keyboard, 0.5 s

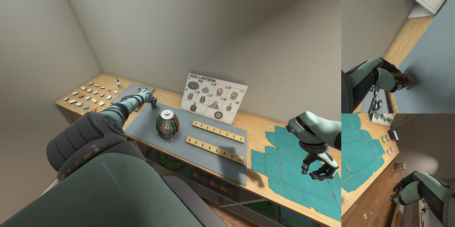R 511 460 114, -13 92 -37, 87 -7 -48, 9, tips 13 28 105, 17 50 105, 4 50 105. L -147 670 692, -16 98 7, -40 -1 -91, 8, tips 13 -28 105, 18 -48 105, 3 -50 105. Base. Head 44 48. Camera 717, 0 75 67, 100 0 0

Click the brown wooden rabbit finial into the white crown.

L> r2 w1 x8 thumb 0 0 -1 index 0 2 -1 middle 0 1 -1
